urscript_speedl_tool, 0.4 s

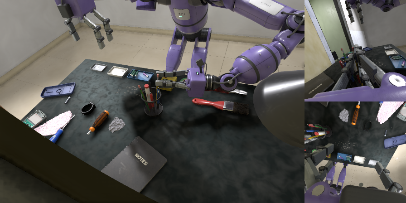R -266 304 607, 0 100 0, -91 0 40, 128. L -22 450 516, -99 -9 7, 7 8 99, 7. Camera 592, -9 73 67, 99 12 0

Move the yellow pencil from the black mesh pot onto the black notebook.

speedl(in_tool([0.000, 0.000, 0.000, 0.00, 0.00, 0.00]), a=5) # right
rq_move(0) # right
speedl(in_tool([0.023, 0.000, -0.001, 0.00, 0.00, 0.00]), a=5) # left
rq_move(241) # left
